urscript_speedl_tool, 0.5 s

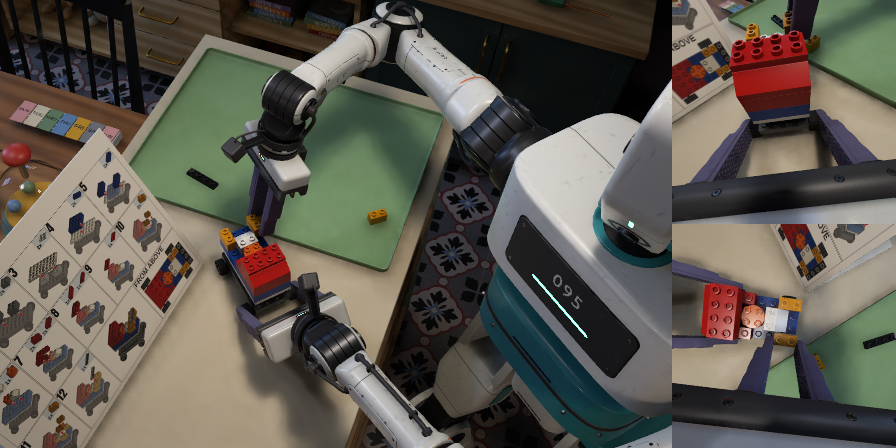R -67 1008 733, -17 98 -10, -50 0 87, 31. L -48 1091 627, -39 64 66, 86 0 51, 89. Base. Camera 1110, 4 81 59, 100 -5 0

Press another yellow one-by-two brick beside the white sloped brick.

speedl(in_tool([0.003, 0.001, 0.006, 0.00, 0.00, 0.00]), a=5) # right
rq_move(255) # right
speedl(in_tool([0.000, 0.000, 0.000, 0.00, 0.00, 0.00]), a=5) # left
rq_move(96) # left
set_base([0.000, 0.000, 0.000])
